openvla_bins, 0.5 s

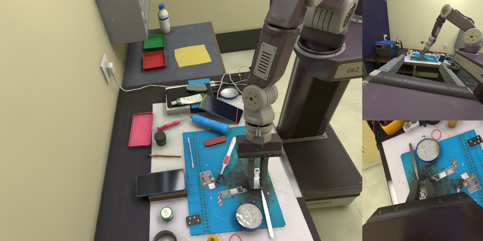R 216 177 723, 9 91 39, -99 6 9, 20. L 739 -21 539, -98 14 12, -1 -67 74, 110. Camera 699, -11 -66 -74

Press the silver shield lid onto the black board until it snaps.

127 124 125 128 128 128 37 128 128 128 128 128 128 255
